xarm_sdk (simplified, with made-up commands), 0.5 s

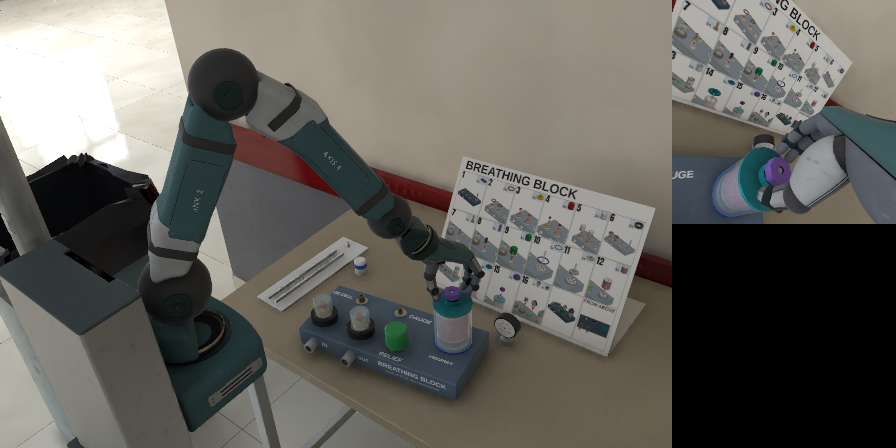R 471 -242 177, -1 -2 -100, 86 -51 0, 43, tips 16 18 125, 21 76 125, 4 75 125. Base. Camera -354 -816 996, 58 61 -54, 66 -74 -12
arm.set_servo_cartesian([471.1, -242.3, 177.3, -179.9, 1.2, 59.4])
arm.set_gripper_position(379)
arm.move_thumb(15.6, 17.8, 124.5)
arm.move_index(21.5, 75.8, 125.0)
arm.move_middle(4.4, 75.4, 125.4)
base.move(0.0, 0.0, 0.0)

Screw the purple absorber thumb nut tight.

arm.set_servo_cartesian([471.2, -241.3, 176.9, -180.0, 9.6, 71.7])
arm.set_gripper_position(378)
arm.move_thumb(15.3, 17.5, 124.5)
arm.move_index(21.5, 76.1, 125.0)
arm.move_middle(4.4, 76.0, 125.6)
base.move(0.1, 0.0, 0.0)
